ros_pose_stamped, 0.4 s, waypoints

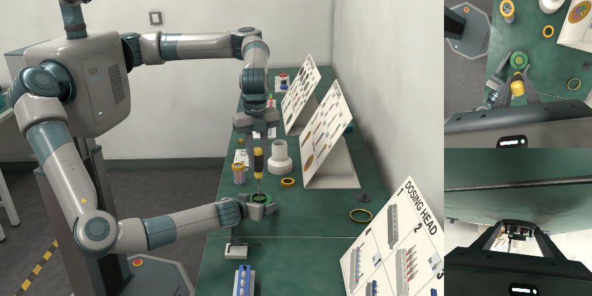R 601 46 18, 8 89 -44, -100 9 0, 91. L 615 14 190, -1 1 -100, 81 59 0, 29. Base. Camera 963 -1026 780, -37 82 -44, 93 37 -9
right_pose: {position: {x: 0.6009, y: 0.0464, z: 0.0178}, orientation: {x: -0.572, y: 0.626, z: 0.355, w: 0.393}}
right_gripper: {position: 0.0912}
left_pose: {position: {x: 0.6150, y: 0.0136, z: 0.1896}, orientation: {x: -0.451, y: -0.892, z: -0.004, w: 0.007}}
left_gripper: {position: 0.0286}
base: {forward: 0.0000, left: 0.0000, turn_left: 0.000}

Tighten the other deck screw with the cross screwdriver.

right_pose: {position: {x: 0.6008, y: 0.0468, z: 0.0169}, orientation: {x: -0.574, y: 0.625, z: 0.357, w: 0.390}}
right_gripper: {position: 0.0814}
left_pose: {position: {x: 0.6131, y: 0.0184, z: 0.2113}, orientation: {x: -0.249, y: -0.969, z: -0.002, w: 0.002}}
left_gripper: {position: 0.0000}
